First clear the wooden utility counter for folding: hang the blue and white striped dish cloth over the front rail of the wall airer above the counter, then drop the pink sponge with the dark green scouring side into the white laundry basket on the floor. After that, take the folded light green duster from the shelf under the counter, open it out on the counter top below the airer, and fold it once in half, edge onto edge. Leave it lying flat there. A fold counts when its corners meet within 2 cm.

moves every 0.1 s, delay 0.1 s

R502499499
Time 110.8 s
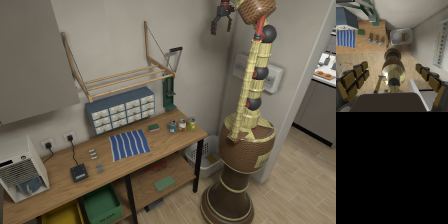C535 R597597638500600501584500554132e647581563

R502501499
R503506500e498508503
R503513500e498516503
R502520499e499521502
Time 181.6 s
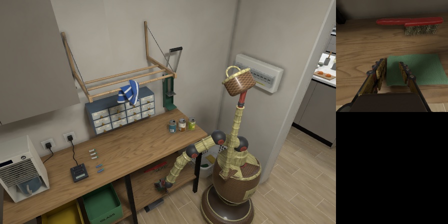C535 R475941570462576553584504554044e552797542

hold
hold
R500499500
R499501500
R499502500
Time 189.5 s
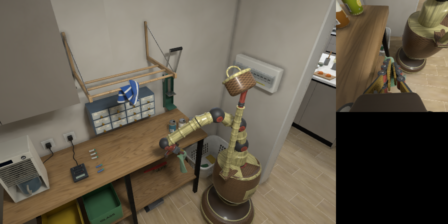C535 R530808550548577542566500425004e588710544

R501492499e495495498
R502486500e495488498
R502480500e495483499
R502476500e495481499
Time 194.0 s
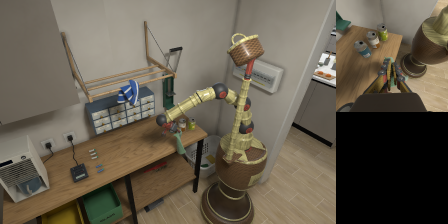C535 R519756557538576552581499441004e587662544

R473483521500481500500
R474486523500481500500
R475488524500481501500
R476490526500481501500
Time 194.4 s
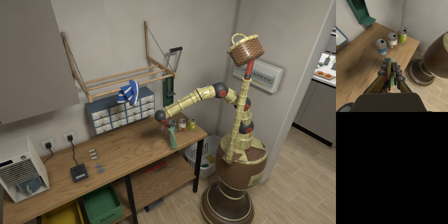C535 R507750566523577560594499465004e587661545

R478493531500482501500
R478496536500483501500
R480499539500484501500
R482502540501484501500
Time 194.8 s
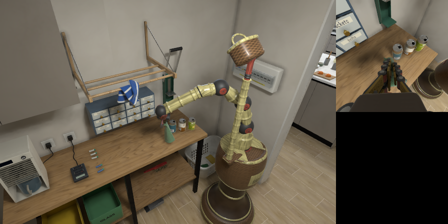C535 R496748580507577564599499490004e589659550

R482506538501483501500
R481510533500483501500
R477516518500484501500
R474521502500485501500
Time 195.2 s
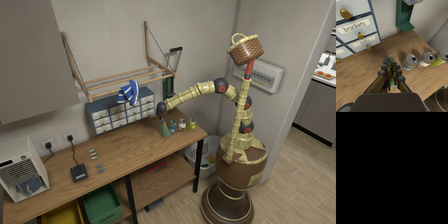C535 R487752596492577564599499513004e590659556

R474525490500487501500
R475526485500489501500
R478527484500491501500
R479527485500492501500
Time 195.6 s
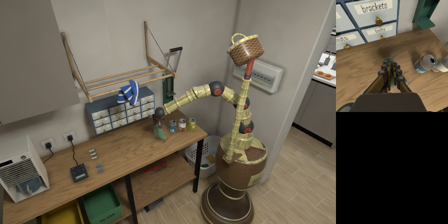C535 R475763591481576562595499530004e584664555

R480526486499492501500
R480527486499493500500
R480527486500493501500
R480528485500493501500
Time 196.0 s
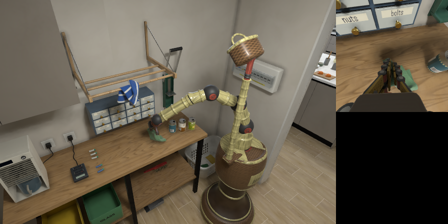C535 R465776585475577559592499540004e576671553

R480527485499493501500
R481526486499494501500
R482522487500494501500
R483519488500495501500
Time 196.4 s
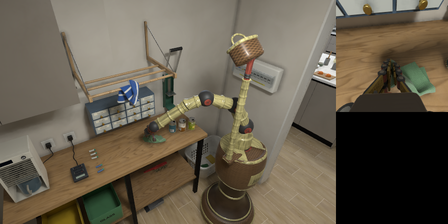C535 R456788579470577557588500547004e568680550

R485516488500496501500
R486514489500496500500
R487512490
R488510491499497501540
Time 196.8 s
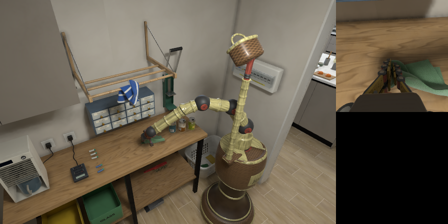C535 R448795574467576555585499552004e562688548

R493505494
hold
hold
hold
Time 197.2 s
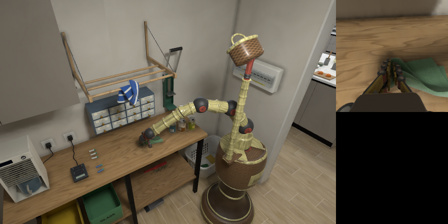C535 R445797572465577554584500554007e560691547

R502500500500500500500
hold
hold
R501499500
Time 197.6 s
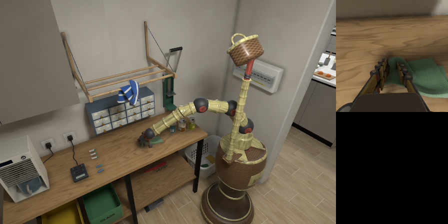C535 R446798572465577554584500554037e560691547

hold
hold
hold
R503485499
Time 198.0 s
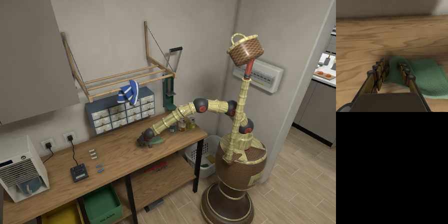C535 R445798572465577554584500554042e560691547

R505472498500498499490
R510467502497491495490
R515474509493483490482
R515482515490477488500
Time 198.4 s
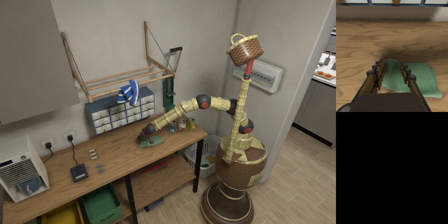C535 R448788573465580549579497562044e564684549

R515491517490475487500
R515497516490475486500
R515498515490475485500
R516498516490474486500
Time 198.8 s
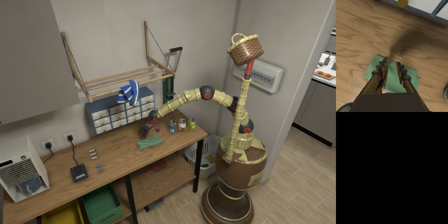C535 R454785580468592524550495587026e570674560

R518499519491471486500
R520500521493467486500
R522503522497464487500
R522506522500462488500
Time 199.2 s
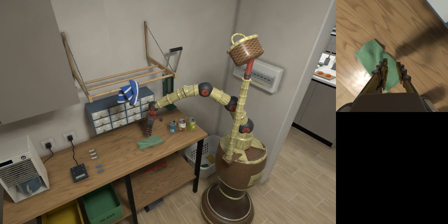C535 R462786589483598503505498600026e569674571

R522508521501462489500
R521508521501464490500
R519510517501474493500
R515511512501487496500
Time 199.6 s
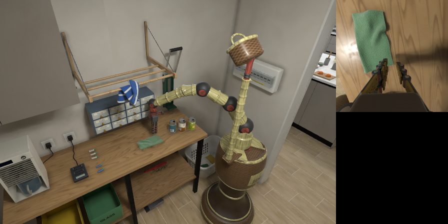C535 R470790598498600499453500588026e566678577

R510507506501495498500
hold
R502498500
hold
hold
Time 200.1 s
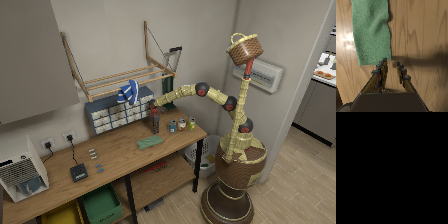C535 R473793600500600500446500584026e566679579

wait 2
R502497499
hold
R502498499
hold
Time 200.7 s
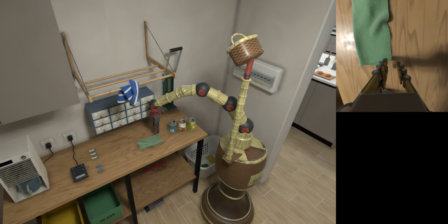C535 R473793600500600500446500584026e566679579

hold
R496498489
R490498477
R485499467
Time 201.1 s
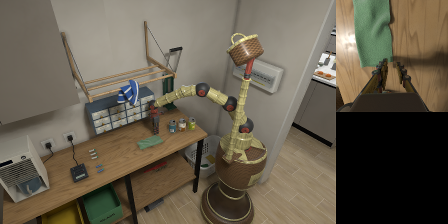C535 R472793597500600500446500584026e566679578

R484500464
R487505470
R491507481
R497505492
